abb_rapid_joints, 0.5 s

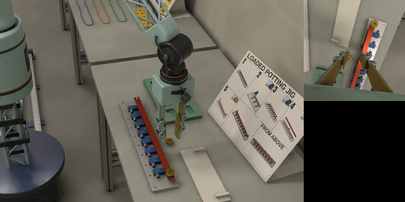R joints 53 56 79 0 45 31, 593 -742 943, 0 -1 -100, -99 -12 0, 46. Torso joints 227. Base. Camera 179 -1823 1957, 24 76 -60, 96 -29 2
MoveAbsJ [52.7,56.0,79.0,-0.4,44.5,30.5], vmax, fine, tool0;
g_MoveTo 45.7;
Set_torso [226.7];
Set_base [0.0,0.0,0.0];

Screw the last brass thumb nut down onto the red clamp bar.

MoveAbsJ [50.6,55.1,82.9,0.1,41.7,-10.8], vmax, fine, tool0;
Set_base [0.0,0.1,0.0];
